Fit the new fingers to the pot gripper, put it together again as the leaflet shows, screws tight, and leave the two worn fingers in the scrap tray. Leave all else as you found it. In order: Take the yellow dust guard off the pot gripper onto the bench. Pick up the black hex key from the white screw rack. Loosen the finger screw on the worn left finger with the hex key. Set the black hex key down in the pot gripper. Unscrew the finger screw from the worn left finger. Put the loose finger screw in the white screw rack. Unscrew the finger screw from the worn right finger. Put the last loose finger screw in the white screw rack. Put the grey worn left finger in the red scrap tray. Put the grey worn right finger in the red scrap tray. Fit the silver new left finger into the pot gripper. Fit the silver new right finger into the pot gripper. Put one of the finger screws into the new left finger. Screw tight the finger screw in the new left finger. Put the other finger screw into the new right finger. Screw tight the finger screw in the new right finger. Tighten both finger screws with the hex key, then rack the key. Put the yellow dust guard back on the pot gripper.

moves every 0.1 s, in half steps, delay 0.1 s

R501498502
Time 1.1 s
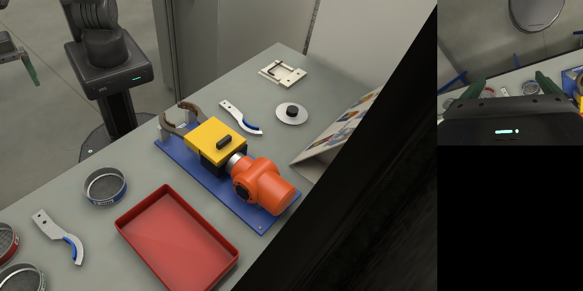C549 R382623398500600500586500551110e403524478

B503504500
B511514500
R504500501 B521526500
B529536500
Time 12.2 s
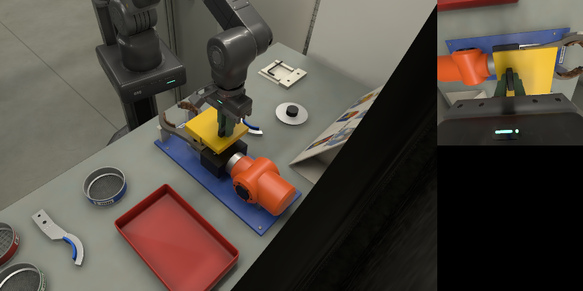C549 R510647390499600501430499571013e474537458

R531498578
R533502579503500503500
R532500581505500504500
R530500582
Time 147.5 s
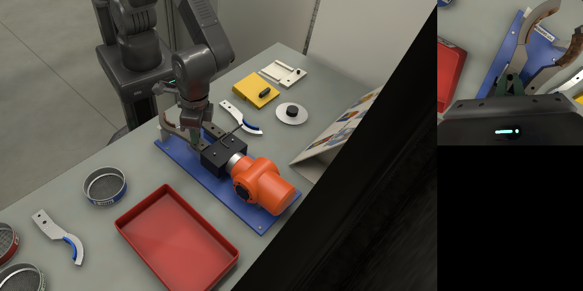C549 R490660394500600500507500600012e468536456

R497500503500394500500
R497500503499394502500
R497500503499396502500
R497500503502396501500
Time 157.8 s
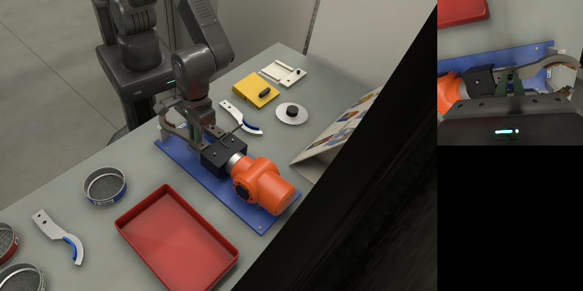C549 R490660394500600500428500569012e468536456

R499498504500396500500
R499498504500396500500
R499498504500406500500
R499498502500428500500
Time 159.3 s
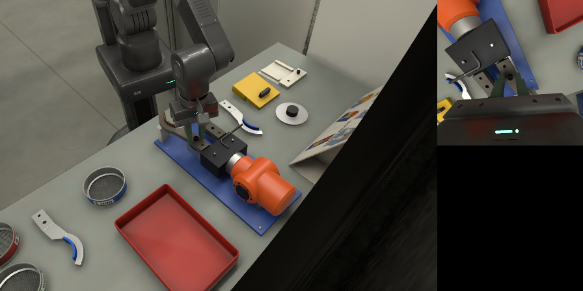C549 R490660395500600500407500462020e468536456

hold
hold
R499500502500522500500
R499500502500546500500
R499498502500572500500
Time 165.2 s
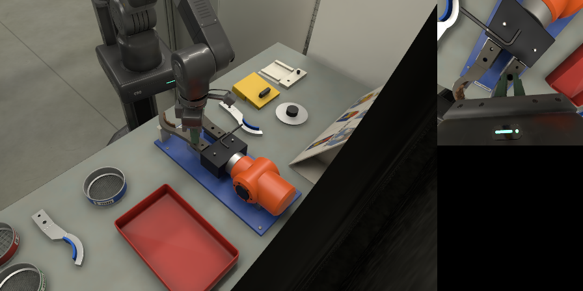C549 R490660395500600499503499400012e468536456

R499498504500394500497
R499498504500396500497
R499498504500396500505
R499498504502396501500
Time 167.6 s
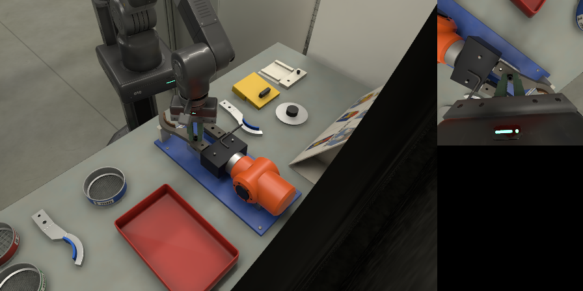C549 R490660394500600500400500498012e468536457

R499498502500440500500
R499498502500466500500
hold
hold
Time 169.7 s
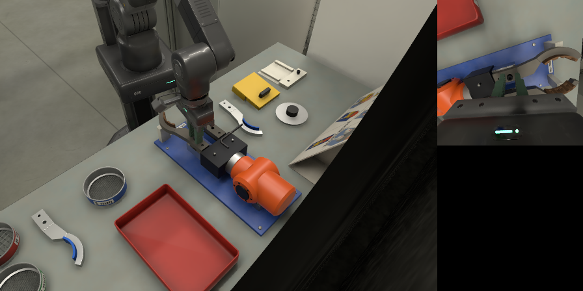C549 R490660394500600500454500589020e468536457

R498498501500606500500
R499498502500606500500
R499500502498604499500
R499500502498604499500
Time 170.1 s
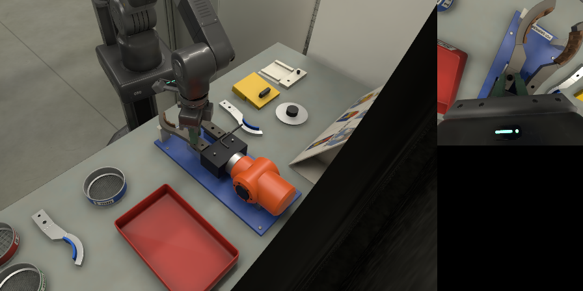C549 R490659395500600500540500592020e468536457

R499498502501604498500
R499498502501606498500
R498498501500606500500
R498498501500604500500
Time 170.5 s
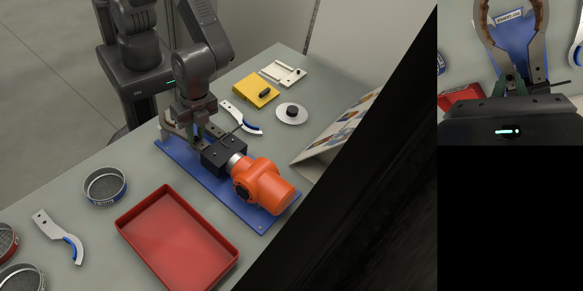C549 R490660395501600500589500546020e468535457

R500500500500604500500
R500500500500604500500
R499500502500604500500
R499498502500606500500
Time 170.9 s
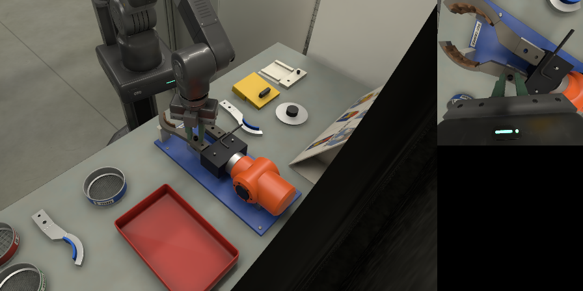C549 R490660395500600500592500462020e468536456

R499498502498606499500
R499498502498604499500
R499498502500604500500
R498498501501606498500
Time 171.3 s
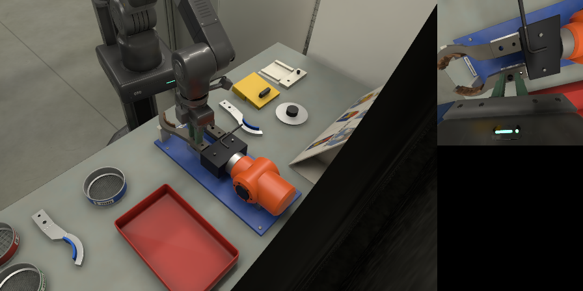C549 R490660395500600499547500412020e468536457

R498500501498606499500
R499498502498604499500
R501498502500600500500
R499498502500584500500
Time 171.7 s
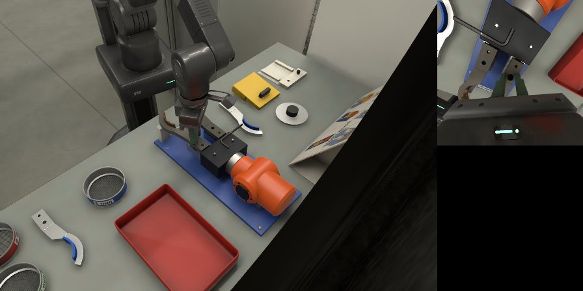C549 R490660395500600499471499404020e468536457

R498500501500560500500
R498500501500532500500
hold
R500498500
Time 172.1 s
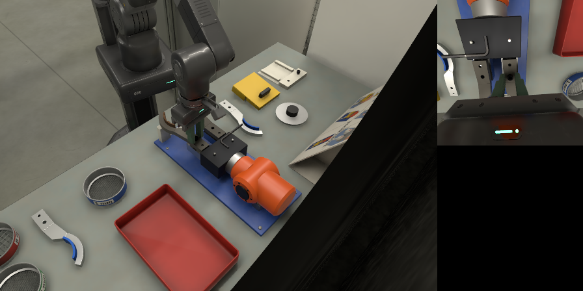C549 R490660395499600500431499427020e468536456

hold
R499498502500500500496
hold
hold
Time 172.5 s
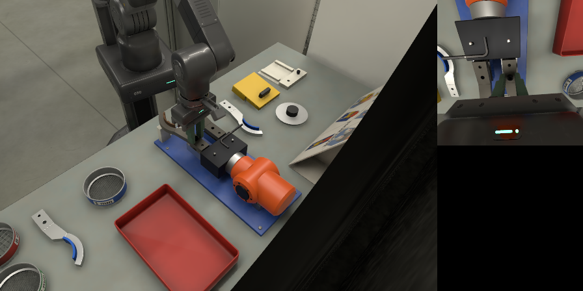C549 R490660394499600500431499428020e468536456

R499498502498500499496
hold
R499498502500500500497
hold
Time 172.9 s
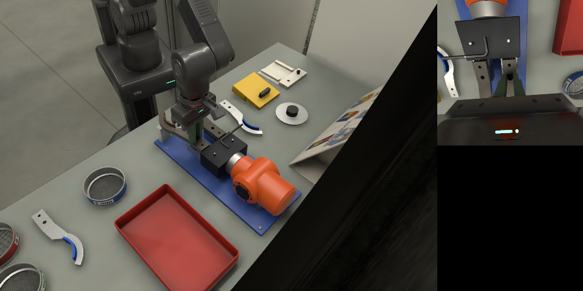C549 R490659394499600499431499428013e468536457

R499498502500500500497
R499498502501500498497
R499498502501500498497
R499498502500500500497
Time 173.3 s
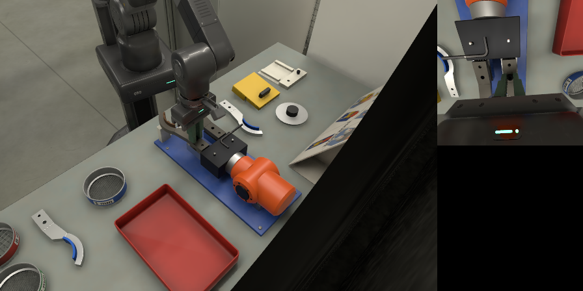C549 R490659394500600500431499428013e468536457

R499500502500500500497
R499500502500500500497
R499500502500496500497
R499500502500478500497
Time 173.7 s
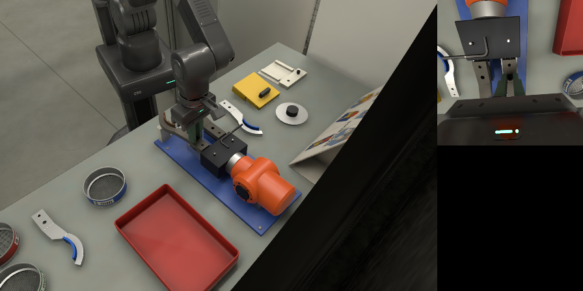C549 R490659394500600500431499428012e468536456

R499500502500456500497
R499500502500428500497
R499500502500406500497
R499498502500396500505
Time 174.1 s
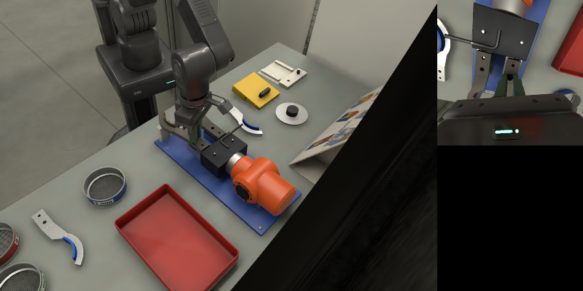C549 R490659394500600500466499406012e468536456

R499498502500396500500
R499498502500396500500
R499498504500396500500
R499498504500394500500
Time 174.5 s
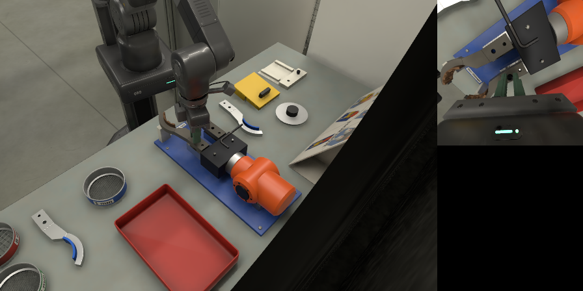C549 R490659394500600499541499409012e468536457

R499498504500394500500
R499498504502396501500
R499498504502396501500
R499498504500396500500
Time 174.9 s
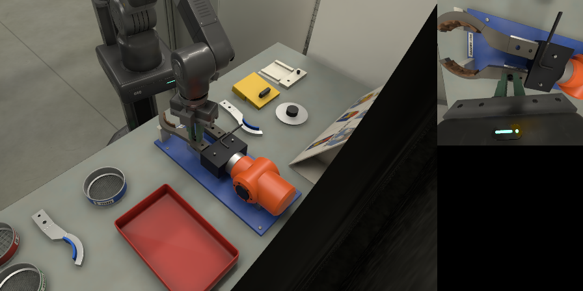C549 R490659395500600500593500465012e467535457

R499498504500394500500
R499498504499394502500
R499498504499396502500
R499498504502396501500
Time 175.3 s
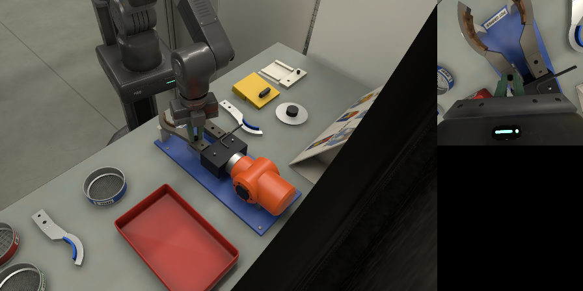C549 R490659395500600499591500541012e467535457

R499498504502394501500
R499498504500394500500
R499498504500396500500
R499498504500396500500
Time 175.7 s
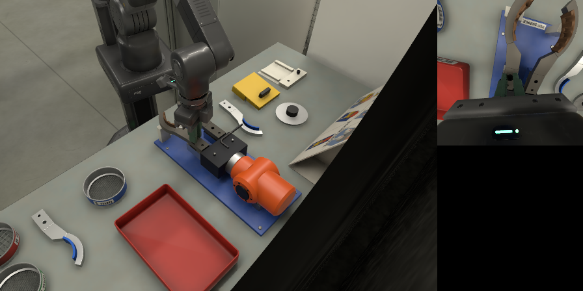C549 R490659394500600500536500593012e467535457

R499498504500396500500
R499498504500396500500
R499498504499394502500
R499498504499394502500
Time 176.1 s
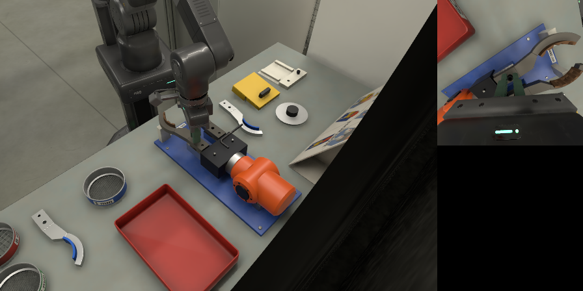C549 R490659394500600500460500592012e467535457

R499498504502396501500
R499498504502396501500
R499498504500396500500
R499498504500394500500
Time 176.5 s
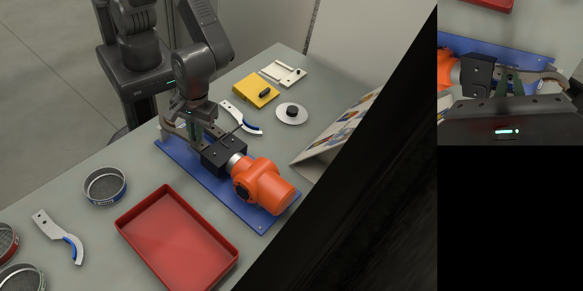C549 R490659394500600500407500537012e467535457

R499498504502398501500
R499498504502416501500
R499498504500440500500
R499498504500468500500
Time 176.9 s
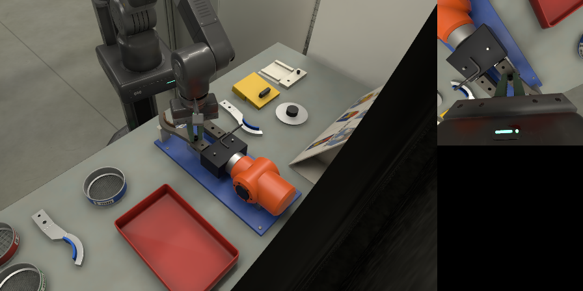C549 R490659394500600500404500470012e467535457

hold
hold
R499498504500500500514
R499498504500500500508
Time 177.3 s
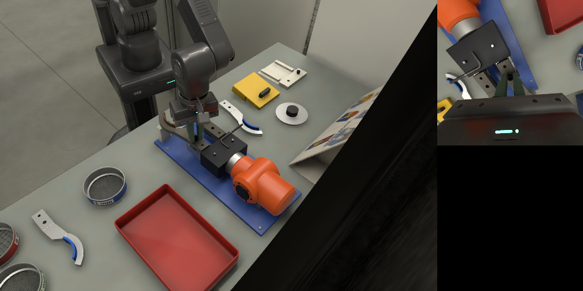C549 R490659394500600500408500462012e467535457

hold
hold
hold
hold
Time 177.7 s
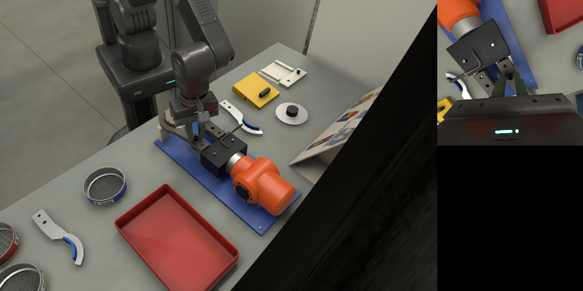C549 R490659395500600500408500461020e467535457

hold
hold
R499500502500522500500
R499500502500548500500
R499498502500574500500
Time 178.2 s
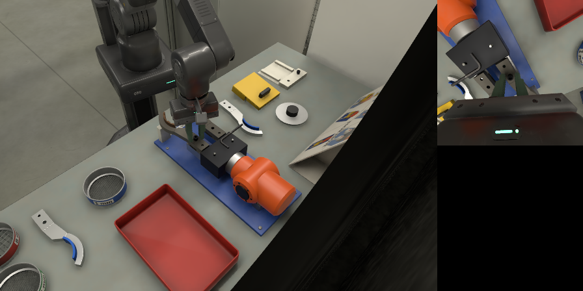C549 R490659395500600500402500478020e468535457

R498498501500594500500
R498498501500602500500
R499500502500604500500
R499498502500606500500
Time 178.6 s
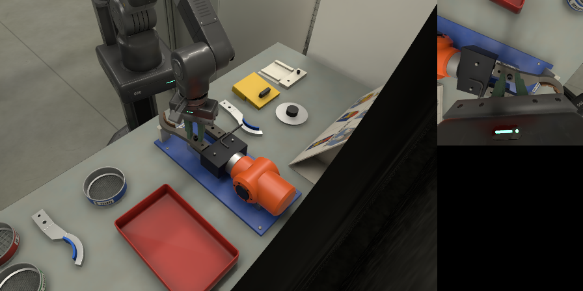C549 R490659394500600500408500540020e467535457

R499498502500606500500
R500498500500604500500
R500500500500604500500
R498500501500606500500
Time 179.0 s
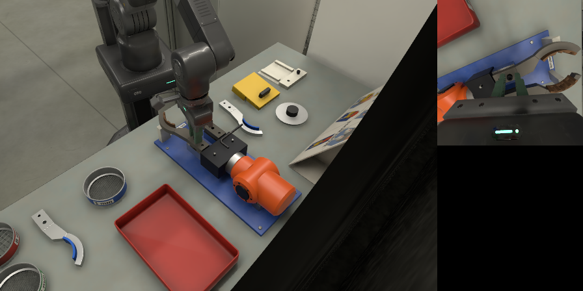C549 R490659394500600500463499593020e468535457

R498498501498606499500
R499498502498604499500
R499498502500604500500
R499500502500604500500
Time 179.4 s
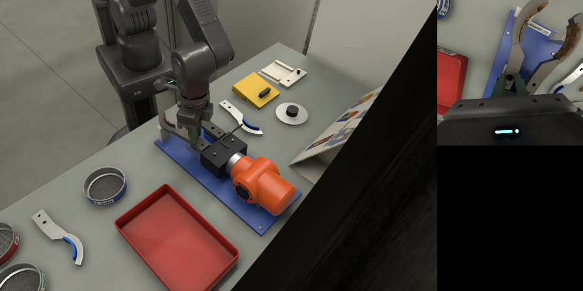C549 R490659395500600500539500592020e467535457

R499500502500604500500
R499498502501606498500
R498498501501606498500
R498498501500604500500
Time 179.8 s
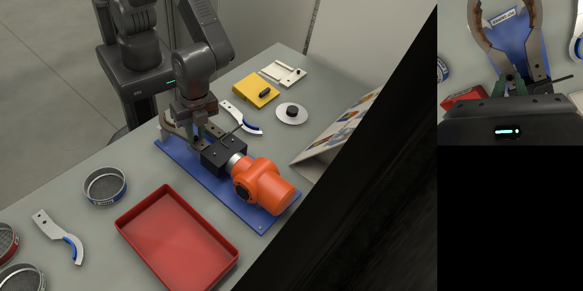C549 R490659395501600500593500537020e468535457

R499498502500604500500
R499498502500606500500
R499500502500606500500
R499500502500604500500
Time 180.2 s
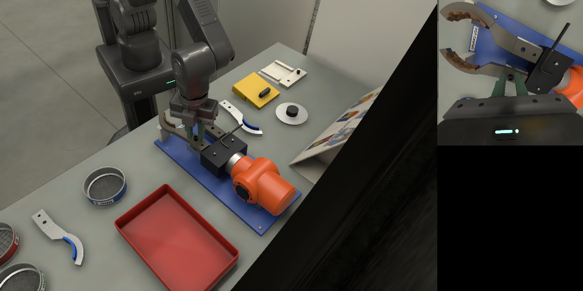C549 R490659395500600500592500461020e467535457

R499498502498604499500
R499498502498604499500
R499498502500604500500
R499500502501606498500
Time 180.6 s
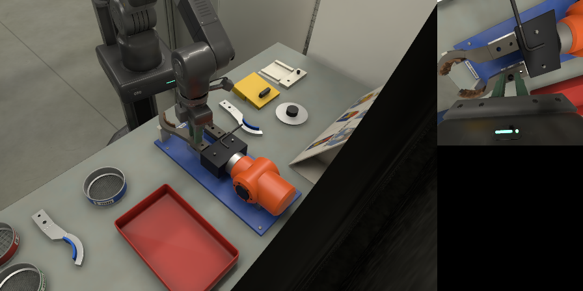C549 R490659395500600499538499408020e468535457

R498500499500606500500
R498498501500604500500
R499498502498600499500
R499498502498584499500
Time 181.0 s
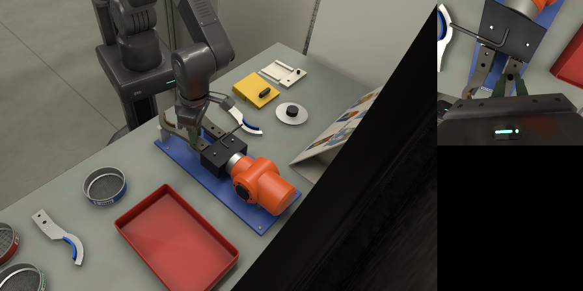C549 R490659395500600500462500407020e468536457

R499498502500560500500
R500498500500532500500
hold
hold
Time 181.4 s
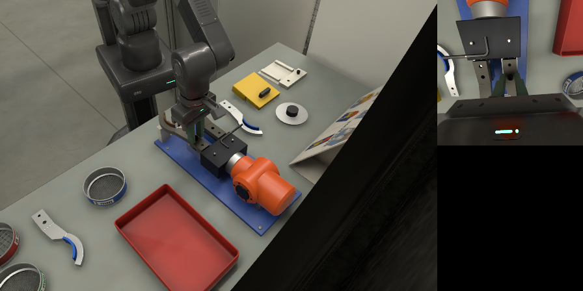C549 R490659394500600500431499428020e468535457

R499498502500500500500
hold
R499500502500500500496
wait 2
R498498501
R498498501500500500496
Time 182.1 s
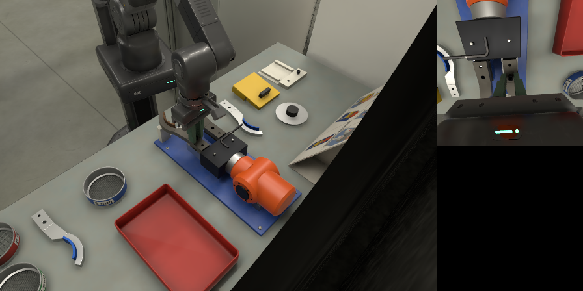C549 R490659395499600500431499428016e468535457

hold
R499498502500500500497
hold
R499498502500500500497
R499498502500500500497
R499498502500500500497
R499498502500500500497
R499498502500500500497
R499498502500496500497
R499498502500478500497
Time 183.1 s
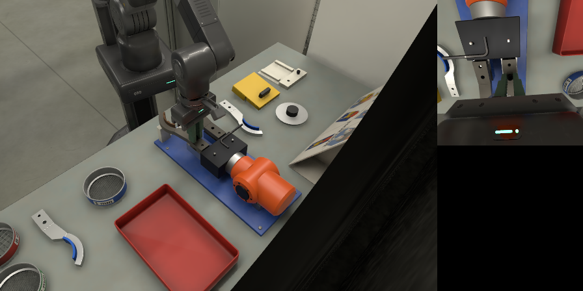C549 R490659394499600500431499428012e468535457

R499498502500454500497
R499498502500428500497
R499498502500408500497
R499498502500398500497
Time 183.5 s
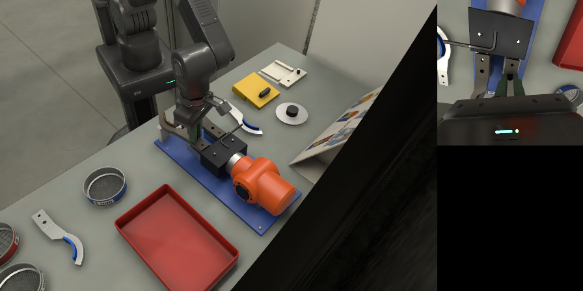C549 R490659394499600500457499410012e468535457

R499498502500394500497
R499498502500394500497
R499498504500396500497
R499498504500396500497
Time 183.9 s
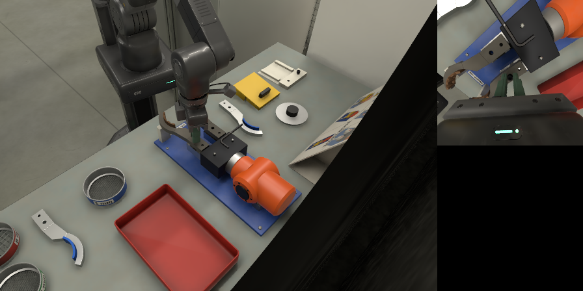C549 R490659394500600499542499409012e467535457

R499498504502394501505
R499498504502394501500
R499498504502396501500
R499498504500396500500
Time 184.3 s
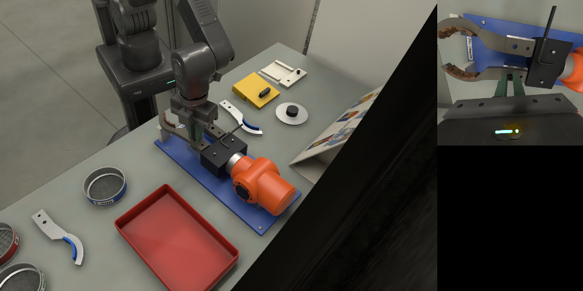C549 R490659394500600499590499456012e467535457

R499498504500396500500
R499498504500396500500
R499498504501394502500
R499498504501394502500
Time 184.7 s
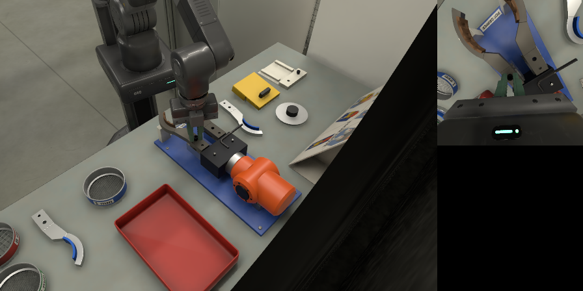C549 R490659394501600499595499531012e467535457

R499498504500396500500
R499498504500396500500
R499498504500396500500
R499498504502394501500
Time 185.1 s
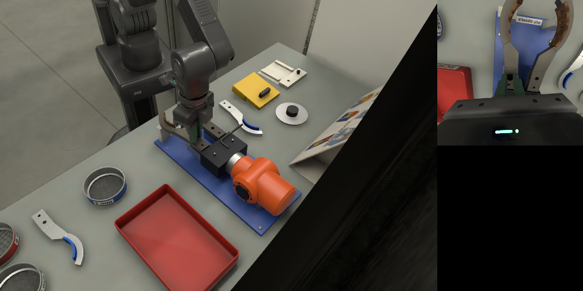C549 R490659394501600500545500589012e467535457

R497498503499394502500
R498498501499396502500
R498498501500396500500
R499498502500396500500
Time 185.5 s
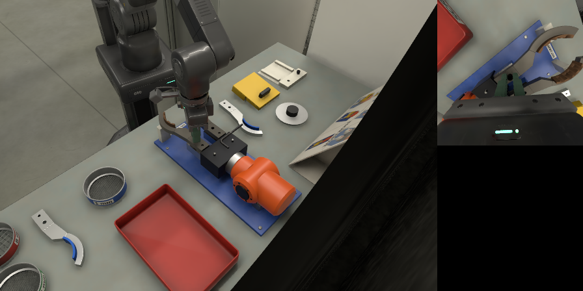C549 R490659394500600500469500595012e467535457

R499498502500396500500
R499498502500394500500
R499498502500394500500
R499498502500396500500
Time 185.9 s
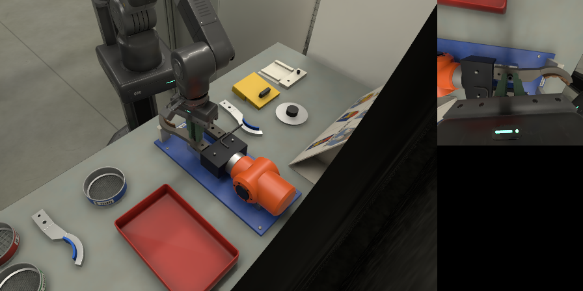C549 R490659394500600500411500545012e467535457

R499498502500400500500
R499498502500416500500
R499498502500440500500
R499498502500468500500
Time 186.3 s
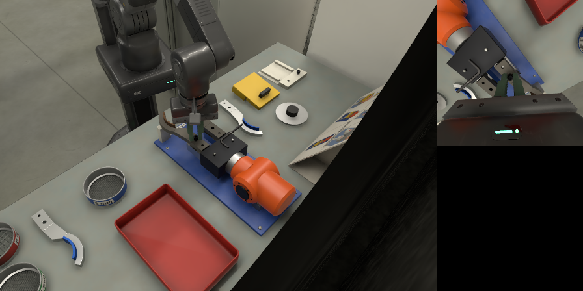C549 R490659394500600500403500476012e467535457

hold
R499498502500498500500
hold
R499498502500500500515
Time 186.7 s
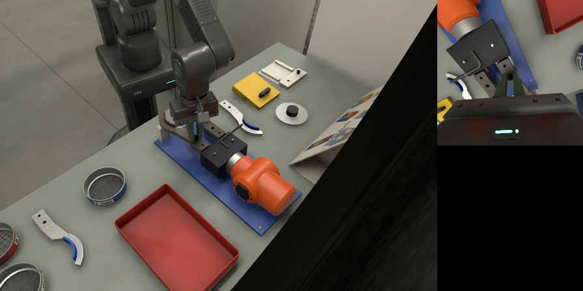C549 R490659394500600500408500462012e467535457

R499498502500500500508
hold
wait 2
R499498502500500500496
hold
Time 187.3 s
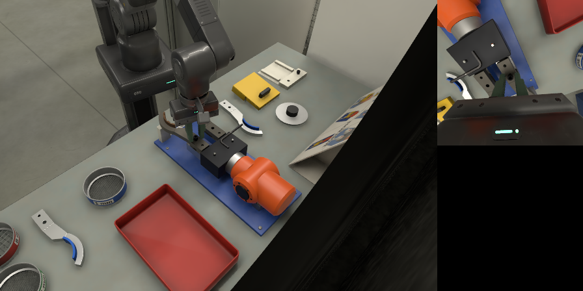C549 R490659394500600500408500462020e467535457

hold
hold
R498498501498500499497
hold
